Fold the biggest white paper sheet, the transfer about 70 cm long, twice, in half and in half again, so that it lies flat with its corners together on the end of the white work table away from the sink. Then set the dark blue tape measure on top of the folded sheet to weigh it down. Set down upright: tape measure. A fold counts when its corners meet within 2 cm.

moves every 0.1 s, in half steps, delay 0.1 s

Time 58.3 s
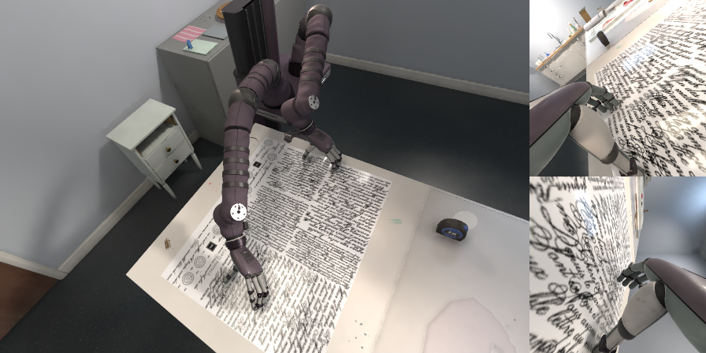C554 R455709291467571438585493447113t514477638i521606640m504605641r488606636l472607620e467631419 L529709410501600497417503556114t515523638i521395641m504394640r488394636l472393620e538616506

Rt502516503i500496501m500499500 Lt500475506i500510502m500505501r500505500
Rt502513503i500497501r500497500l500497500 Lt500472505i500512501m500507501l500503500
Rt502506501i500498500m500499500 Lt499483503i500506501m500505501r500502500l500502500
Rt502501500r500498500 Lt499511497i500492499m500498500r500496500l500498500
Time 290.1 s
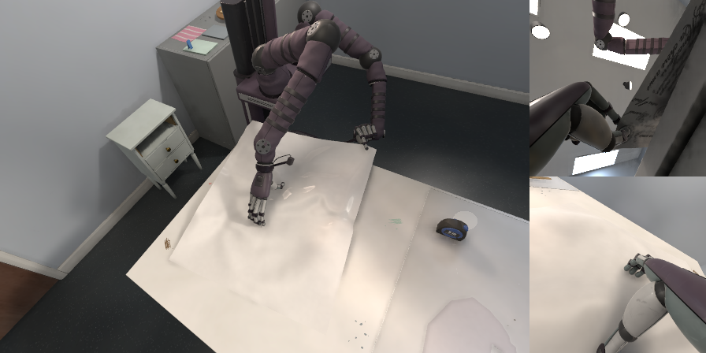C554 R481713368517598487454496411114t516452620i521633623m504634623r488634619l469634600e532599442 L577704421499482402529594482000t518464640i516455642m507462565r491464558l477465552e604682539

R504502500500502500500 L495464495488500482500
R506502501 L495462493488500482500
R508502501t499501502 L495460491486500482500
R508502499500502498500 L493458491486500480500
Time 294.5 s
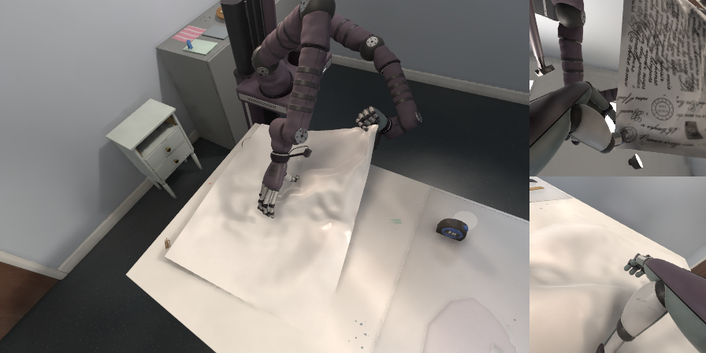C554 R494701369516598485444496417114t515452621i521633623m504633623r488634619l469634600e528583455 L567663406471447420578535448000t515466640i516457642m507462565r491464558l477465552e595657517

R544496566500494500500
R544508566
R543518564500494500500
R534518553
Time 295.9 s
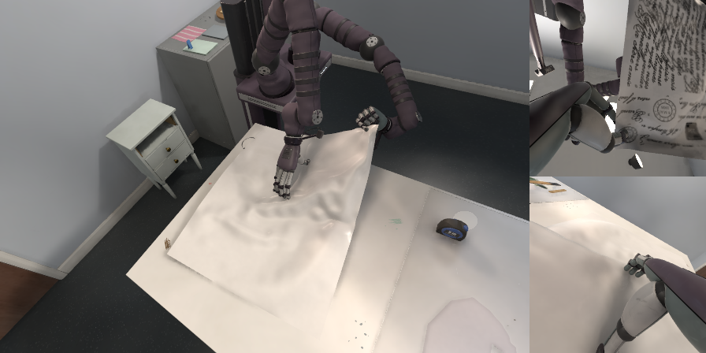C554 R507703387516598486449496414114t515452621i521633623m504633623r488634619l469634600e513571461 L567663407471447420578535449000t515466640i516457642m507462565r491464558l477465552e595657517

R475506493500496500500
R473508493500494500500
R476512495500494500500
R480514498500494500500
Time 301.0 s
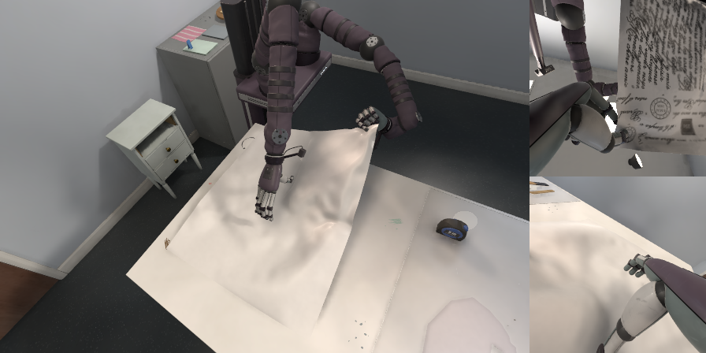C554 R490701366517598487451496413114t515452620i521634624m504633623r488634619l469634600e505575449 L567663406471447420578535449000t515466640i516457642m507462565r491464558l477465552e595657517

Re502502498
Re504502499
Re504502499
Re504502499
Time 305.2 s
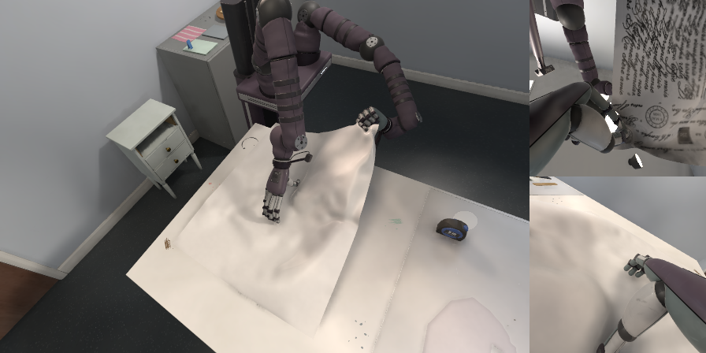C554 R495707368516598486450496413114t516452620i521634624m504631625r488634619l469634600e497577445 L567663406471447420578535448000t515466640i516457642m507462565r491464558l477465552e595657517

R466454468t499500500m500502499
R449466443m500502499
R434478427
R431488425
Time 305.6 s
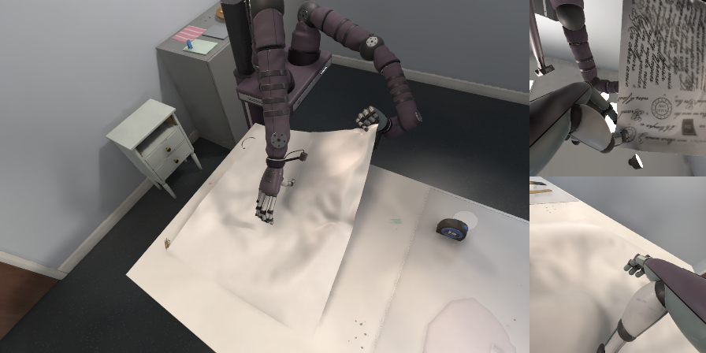C554 R488701360516598486450496413114t515452621i521634624m504633624r488634619l469634600e489576445 L567663406471447420578535449000t515466640i516457642m507462565r491464558l477465552e595657517

R432494429498498500500
R436500434
R443506441
R450512449
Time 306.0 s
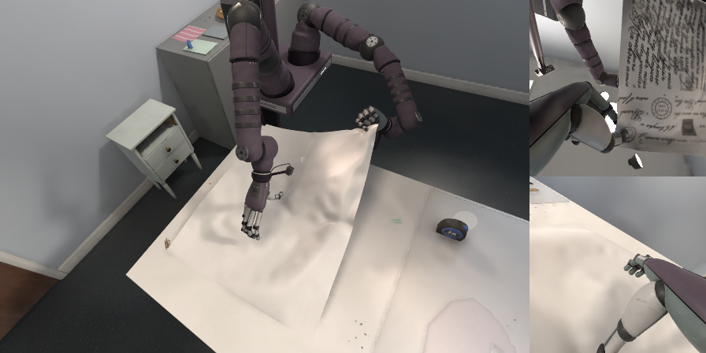C554 R478701349516598486451496413114t515452621i521634624m504633624r488634619l469634600e478579441 L567663407471447420579535449000t515466640i516457642m507462565r491464558l477465552e595657517

R464512465
hold
hold
R500496502
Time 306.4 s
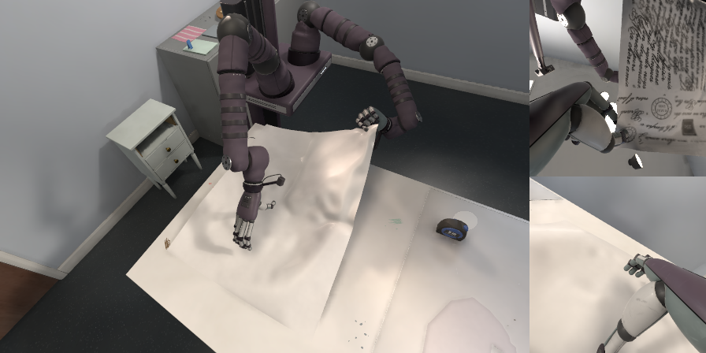C554 R472703342516598486451496413114t515452621i521634624m504633624r488634619l469634600e469585437 L567663406471447420578535449000t515466640i516457642m507462565r491464558l477465552e595657517

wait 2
R500502504500498500500
R500508504
R500514504
R500518504
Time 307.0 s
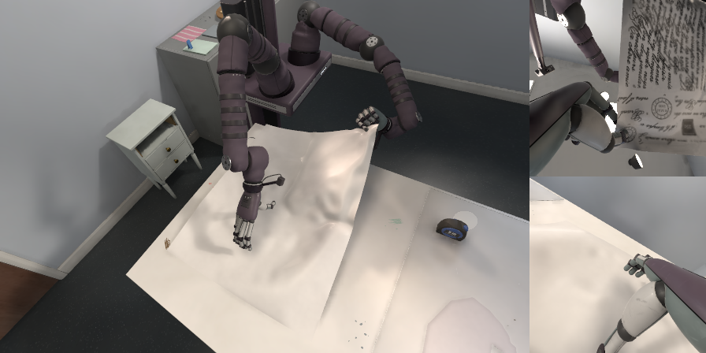C554 R472704342516598486452496413114t515452621i521634624m504633624r488634619l469634600e469585437 L567663406471447420578535448000t515466640i516457642m507462565r491464558l477465552e595657517

R500522504
R500526504
R500526504
R500526502
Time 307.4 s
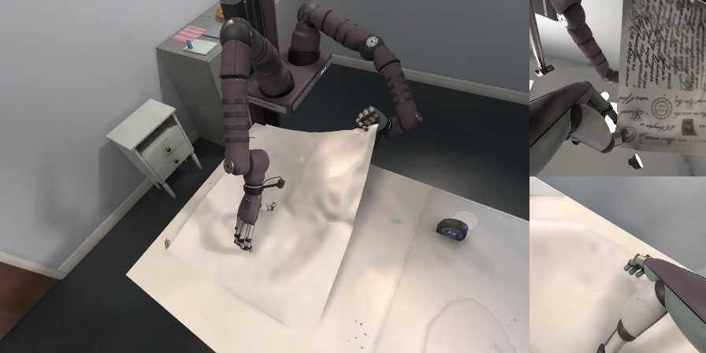C554 R472708343516598486452496413114t515452621i521634624m504633624r488634619l469634600e471587434 L567663406471447420578535449000t515466640i516457642m507462565r491464558l477465552e595657517

R500522502
R498518502
hold
R500504502
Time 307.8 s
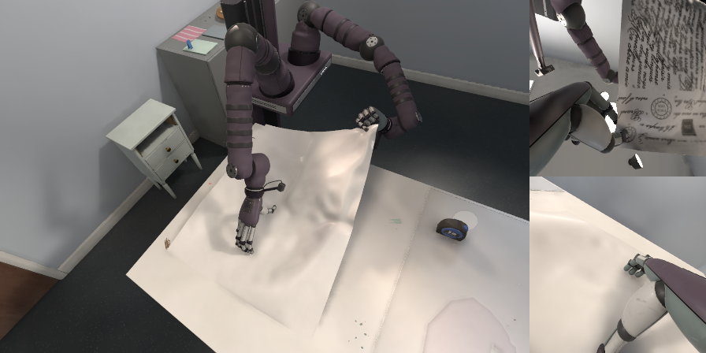C554 R472713343516598486452496413114t515452621i521634624m504633624r488634619l469634600e474590432 L567663406471447420578535449000t515466640i516457642m507462565r491464558l477465552e595657517

R504500502
R508500503
R512500503t501500500
R516498504t501500500
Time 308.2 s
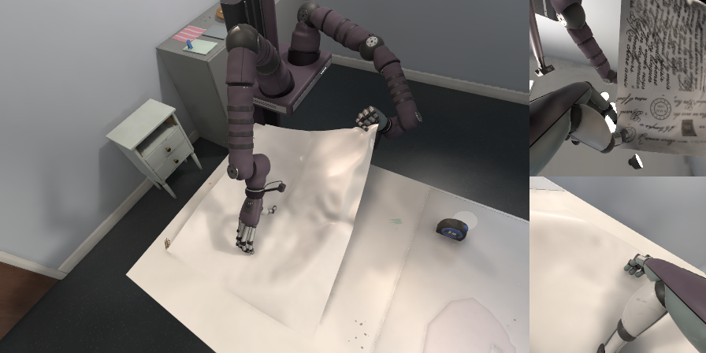C554 R473713343516598486452496413114t514452620i521634624m504633624r488634619l469634600e475590431 L567663407471447420578534449000t515466640i516457642m507462565r491464558l477465552e595657517

R518498504500502500500t501500499
R520498504t501500499m499500500
R520498504
R520498504498502500500
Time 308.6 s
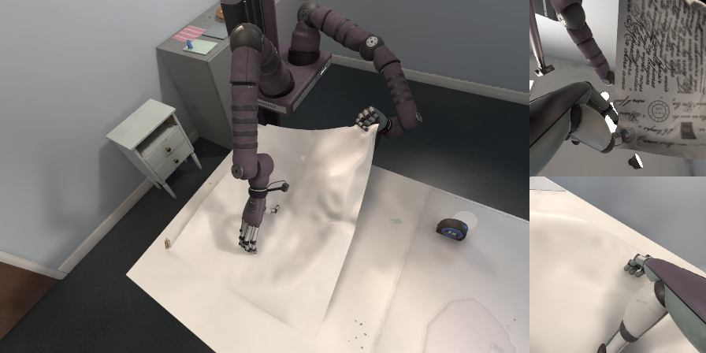C554 R475713343516598486451496413114t515452619i521634624m504634623r488634619l469634600e478590431 L567663406471447420578535449000t515466640i516457642m507462565r491464558l477465552e595657517

R518498504
R516498502500502500500t500500501
Rm501499500
R504498502t500500501
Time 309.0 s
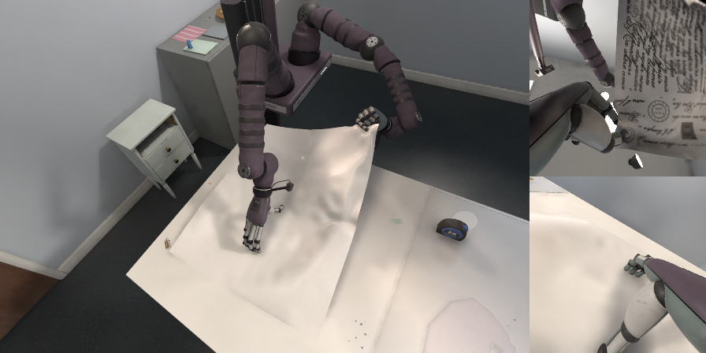C554 R479713343516598486450496413114t515452620i521634624m503634623r488634619l469634600e482590431 L567663407471447420578535449000t515466640i516457642m507462565r491464558l477465552e595657517

hold
hold
hold
hold
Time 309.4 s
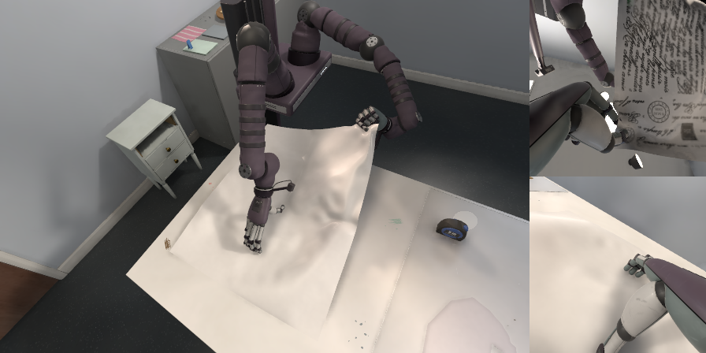C554 R479713343516598486450496413114t515452620i521634624m504633623r488634619l469634600e482589431 L567663406471447420578535449000t515466640i516457642m507462565r491464558l477465552e595657517

hold
R500484502t500500499
R500470502
R500456504
R501454506
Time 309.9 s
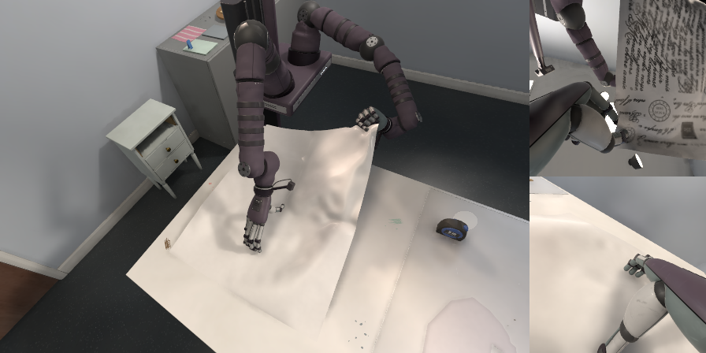C554 R479709343516598486450496414114t515452619i521634624m504633623r488634619l469634600e480587433 L567663406471447420578535448000t515466640i516457642m507462565r491464558l477465552e595657517

R503454512498500498500
R503458523498502498500t500500501
R507462539497502496500
R513470556497502496500
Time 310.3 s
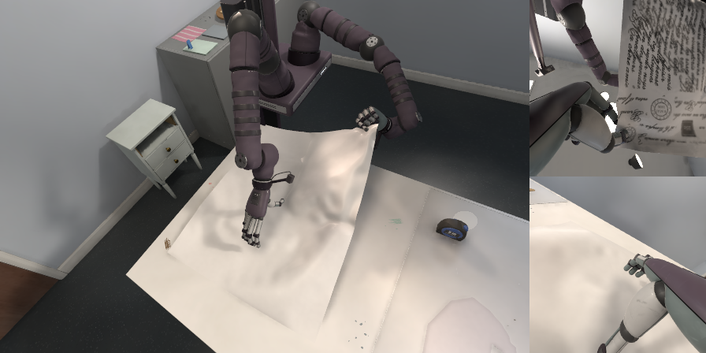C554 R480703345517597485449496414114t515452620i521634624m504633623r488634619l469634600e477583437 L567663406471447420578534448000t515466640i516457642m507462565r491464558l477465552e595657517

R516482562497502496500
R516492562
R513504554498502498500
R510510548498502498500
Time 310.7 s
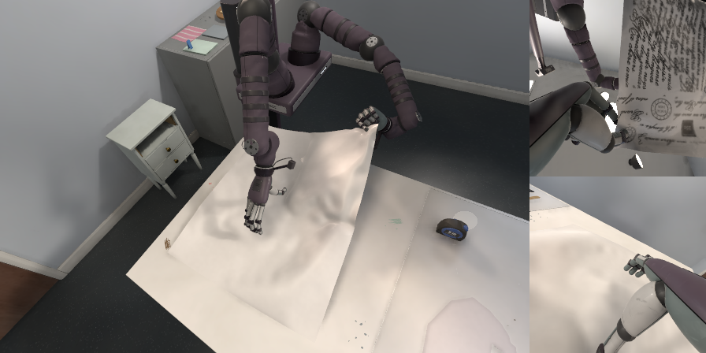C554 R483700356520597483448495415114t515452621i521634624m504633623r488634619l469634600e489577444 L567663407471447420578534448000t515466640i516457642m507462565r491464558l477465552e595657517

R511510542496502498500
R510510535496502498500
R505508527
R500506516498502500500
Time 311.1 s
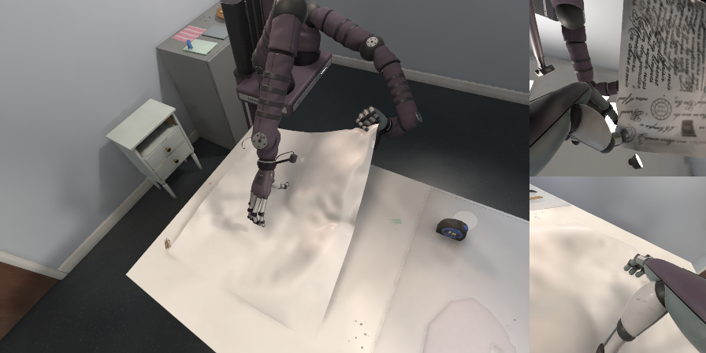C554 R485702361521596481447495415114t515452621i521634624m504633623r488634619l469634600e508580445 L567663406471447420578535448000t515466640i516457642m507462565r491464558l477465552e595657517

R499502508
hold
hold
hold
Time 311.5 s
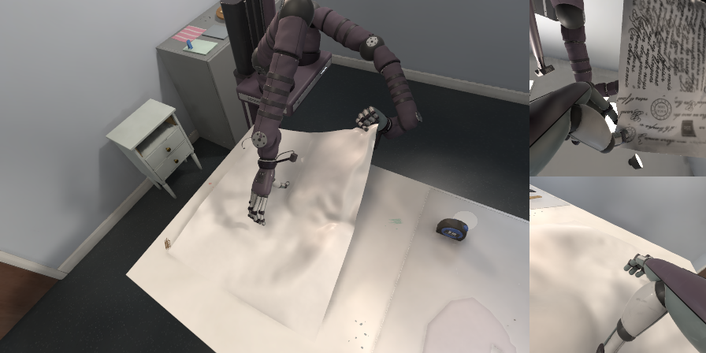C554 R485703363521596481447494416114t515452621i521634624m504633623r488634619l469634600e513581446 L567663407471447420578535449000t515466640i516457642m507462565r491464558l477465552e595657517

R500504504
R500510504
R500518504
R500522502500498500500
R500524502500498498500
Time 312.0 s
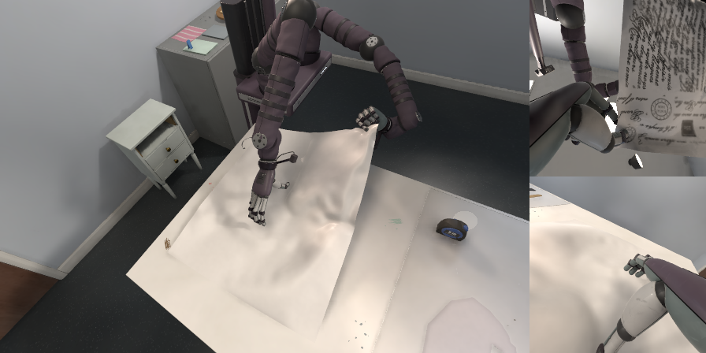C554 R485705363521596481447494416114t515452621i521634624m504633623r488634619l469634600e515583445 L567663407471447420578535449000t515466640i516457642m507462565r491464558l477465552e595657517

R500526502
R500524504
R500524504500500500500
R501520504
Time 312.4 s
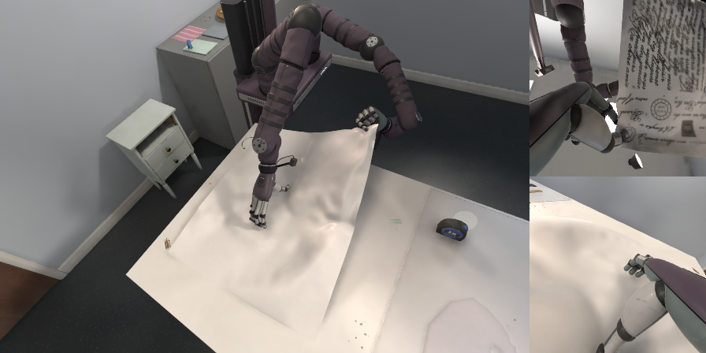C554 R485710363522596481447495415114t515452621i521634624m504633623r488634619l469634600e518588442 L567663406471447420578535449000t515466640i516457642m507462565r491464558l477465552e595657517

R502518502
hold
R500504502500500500500
R502502502 L498496504498500498500
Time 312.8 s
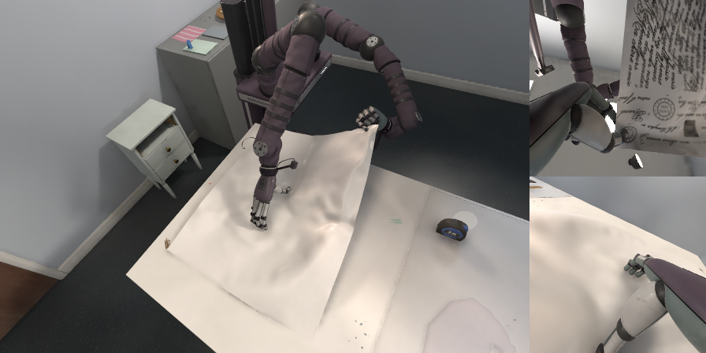C554 R485713363522596481447495415114t516452620i521634624m504633623r488634619l469634600e520591440 L567663407471447420578535449000t515466640i516457642m507462565r491464558l477465552e595657517

R506502501t498500500m499501501 L495494505
R510502497 L495492505497500496500
R513504496500500500500 L495490507495500493500
R515504494t499500500 L495488507493500491500
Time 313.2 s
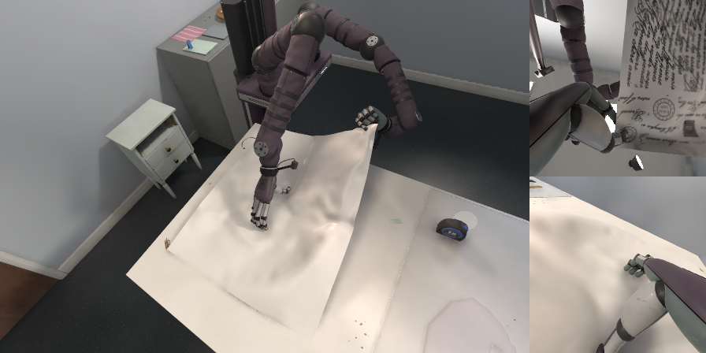C554 R486713362521596482447495415114t515452620i521634624m504634623r488634619l469634600e521591440 L566662407470447421579533448000t515466640i516457642m507462565r491464558l477465552e596656517

R517504494 L493488507493500491500
R519504492500502500500t500501499m501498501 L493488507495500491500
R521504493 L493488509495500491500
R521504493 L493486509493500491500
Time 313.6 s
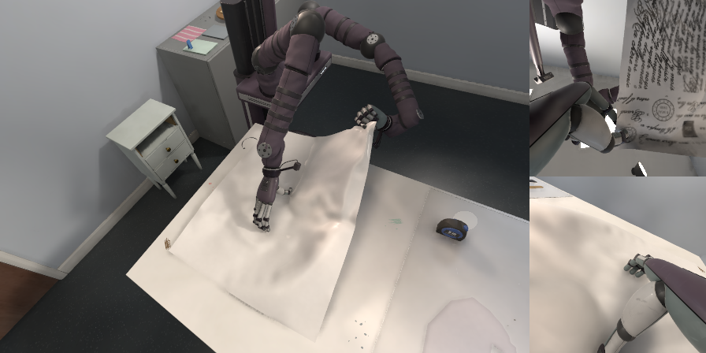C554 R488713361521596482446496416114t513452619i521634624m504635623r488634619l469634600e520591440 L565660408467445423581526447000t514466640i516457641m507462565r491464558l477465552e596654517

R521504493t502500501 L493488509493500489500
R519502490t501500501m501497502 L493486509493502489500
R519502490500502498500t502500501 L491486509493502489500
R519502490m501497502e495500495 L493486509493500491500
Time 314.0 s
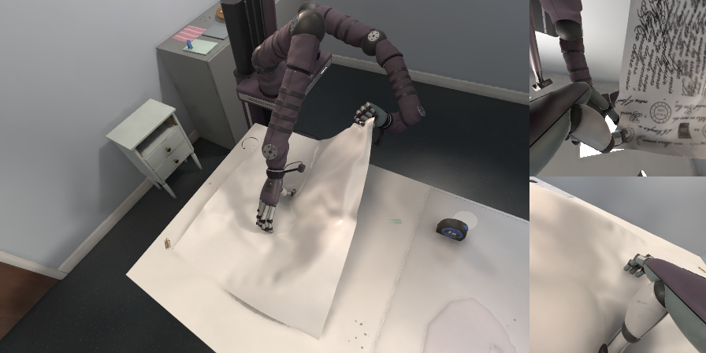C554 R491713359521596482446496416114t514452619i521634624m504635623r488634619l469634600e520591440 L564659409464445425582519446000t514466640i516457641m507462565r491464558l477465552e596651517

R521502493 L495486509493500491500
R519502494m500496503 L495488509495500493500
R518502498t501500501 L493488509495500493500
R514502500 L493490507495500493500
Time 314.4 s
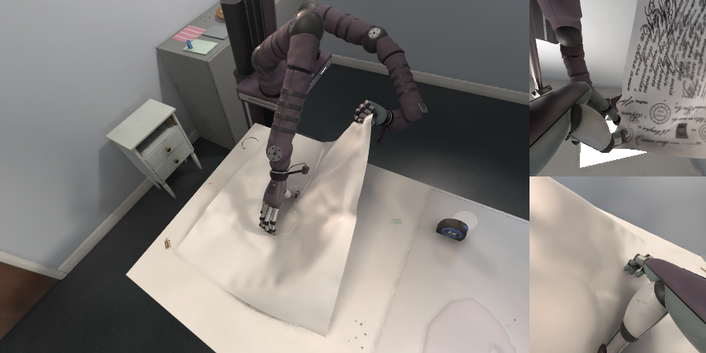C554 R494713357521596481445496416114t515452620i521634624m505634623r488634619l469634600e519590440 L563657410461444427583514446000t514466640i516457641m507462565r491464558l477465552e597649517

R514504500 L495490507497500494500
hold
R508504501m499497502
hold
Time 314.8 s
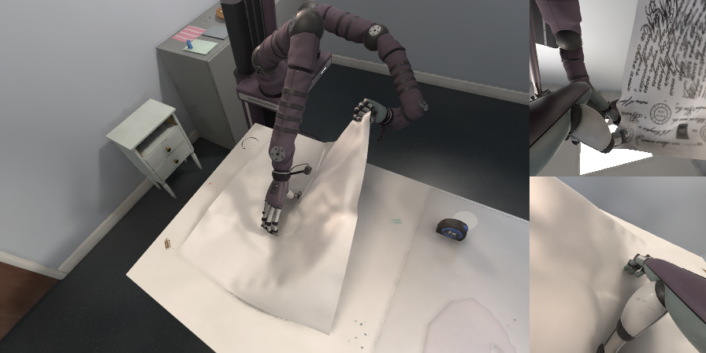C554 R495713357521596481445495417114t515452620i521634624m504634624r488634619l469634600e519590440 L562655411459444428583510445000t514466640i516457641m507462565r491464558l477465552e598646518

Rt502501500
hold
Rm500497501
R503504504500500498500
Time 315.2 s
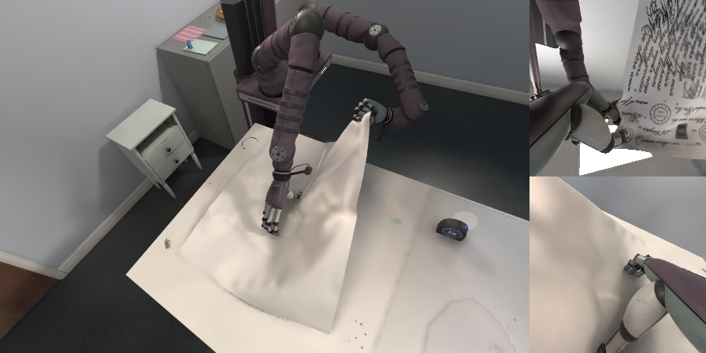C554 R496713356520596481445495417114t516452620i521634624m503634623r488634619l469634600e520591440 L562655411459444428583510445000t514466640i516457641m507462565r491464558l477465552e598646518

hold
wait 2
Rm500497502
Rt500500501
hold
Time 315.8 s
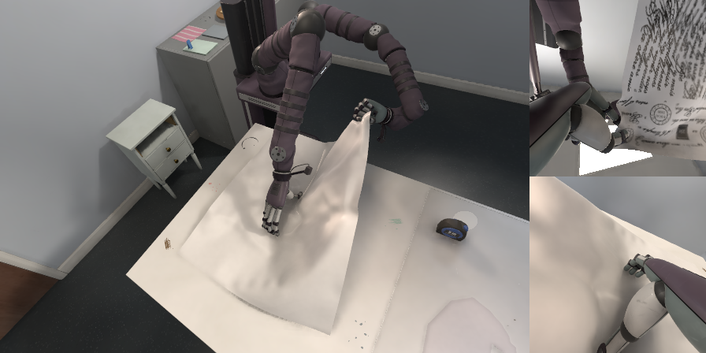C554 R496713356521596481445495417114t516452620i521634624m504634623r488634619l469634600e520591440 L562655411459444428583510445000t514466640i516457641m507462565r491464558l477465552e598646518

hold
Rt499501501
hold
hold
hold
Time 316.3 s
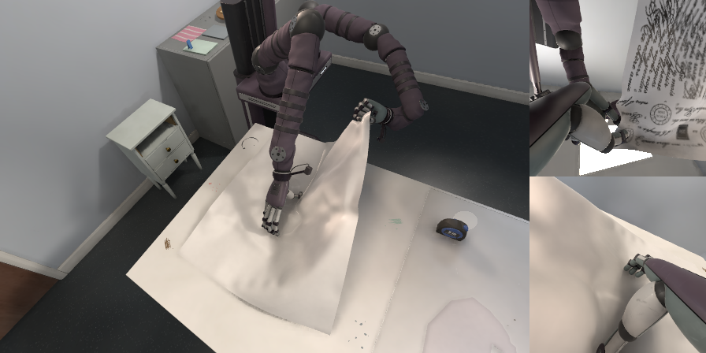C554 R496713356521596481445495417114t516452620i521634624m504634623r488634619l469634600e520590440 L562655411459444428583510445000t514466640i516457641m507462565r491464558l477465552e598646518

hold
R504502502t498501501 L495496507496500498500
R508502501498500498500 L493494511495500493500
R510502499497500496500e506508499 L490492515493500489500
R510502497497500496500 L492492517491500489500
R511502495497500494500 L489492521492500487500
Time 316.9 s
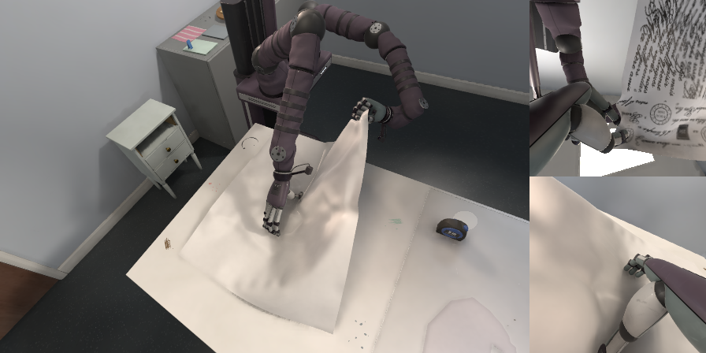C554 R497713356522595480445495417114t514452620i521634624m504633624r488634619l469634600e520591440 L560655413457443430584505445000t514466640i516457641m507462565r491464558l477465552e598645518

R513502496495500493500 L487492523490502487500
R513502496495500493500t502500501 L487492523490502485500
R513502496495500493500 L485494520490500485500
R513504496495500493500m499499501 L483496520490500483500
